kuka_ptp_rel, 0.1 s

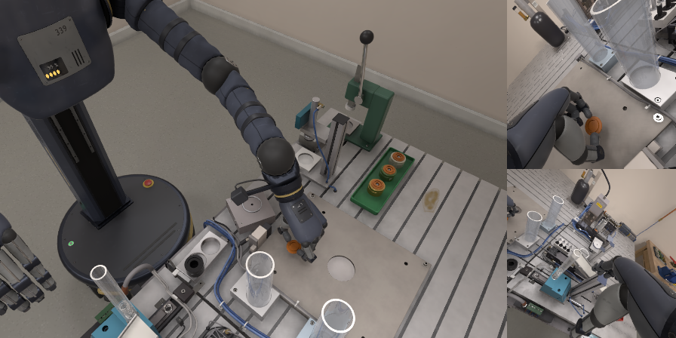R joints 74 57 -39 110 66 -101 38, 535 -304 295, 0 0 -100, 100 0 0, 96, tips 15 -12 123, 21 106 124, 4 106 125, -13 107 122, -28 104 102. L joints 64 7 -51 49 37 -60 19, 744 69 27, 0 0 -100, -97 24 0, 16, tips 17 -22 107, 18 -62 108, 6 -43 68, -10 -40 60, -21 -40 55. Torso joints 631. Camera 902 -278 722, -41 51 -76, 78 63 1

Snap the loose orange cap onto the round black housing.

L: PTP_REL {A1 -0.06, A2 0.22, A3 0.03, A4 0.66, A5 -0.06, A6 -0.41, A7 0.23}
L: GRIP(1.5)
